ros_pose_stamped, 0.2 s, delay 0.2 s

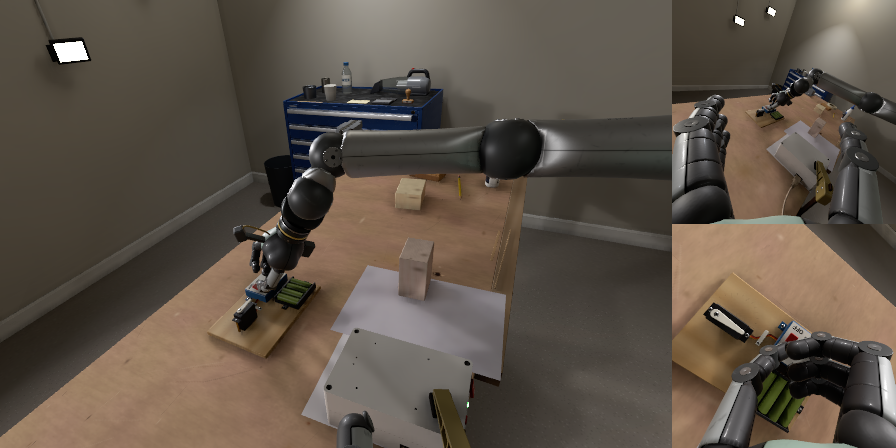R 817 -19 910, 50 16 -85, 62 -75 22, 0, tips 0 1 144, 23 11 109, 0 11 108, -23 11 109. L 504 359 1164, 62 -78 -7, -73 -61 29, 126, tips 0 76 145, 23 -74 147, 0 -74 147, -23 -74 147. Camera 402 400 1379, 42 -75 -51, -89 -45 -7
right_pose: {position: {x: 0.8175, y: -0.0194, z: 0.9100}, orientation: {x: 0.897, y: 0.351, z: 0.270, w: 0.018}}
right_gripper: {position: 0.0000}
right_thumb: {thumb_x: 0.0000, thumb_y: 0.0014, thumb_z: 0.1444}
right_index: {index_x: 0.0230, index_y: 0.0113, index_z: 0.1086}
right_middle: {middle_x: 0.0000, middle_y: 0.0111, middle_z: 0.1084}
right_ring: {ring_x: -0.0230, ring_y: 0.0113, ring_z: 0.1086}
left_pose: {position: {x: 0.5037, y: 0.3590, z: 1.1636}, orientation: {x: 0.699, y: -0.215, z: 0.564, w: 0.384}}
left_gripper: {position: 0.1261}
left_thumb: {thumb_x: 0.0000, thumb_y: 0.0758, thumb_z: 0.1449}
left_index: {index_x: 0.0230, index_y: -0.0741, index_z: 0.1465}
left_middle: {middle_x: 0.0000, middle_y: -0.0741, middle_z: 0.1465}
left_ring: {ring_x: -0.0230, ring_y: -0.0741, ring_z: 0.1465}

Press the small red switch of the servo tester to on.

right_pose: {position: {x: 0.8146, y: -0.0195, z: 0.9080}, orientation: {x: 0.897, y: 0.351, z: 0.269, w: 0.018}}
right_thumb: {thumb_x: 0.0000, thumb_y: 0.0003, thumb_z: 0.1451}
right_index: {index_x: 0.0230, index_y: 0.0112, index_z: 0.1087}
right_middle: {middle_x: 0.0000, middle_y: 0.0118, middle_z: 0.1083}
right_ring: {ring_x: -0.0230, ring_y: 0.0112, ring_z: 0.1087}
left_pose: {position: {x: 0.5042, y: 0.3593, z: 1.1632}, orientation: {x: 0.699, y: -0.215, z: 0.564, w: 0.384}}
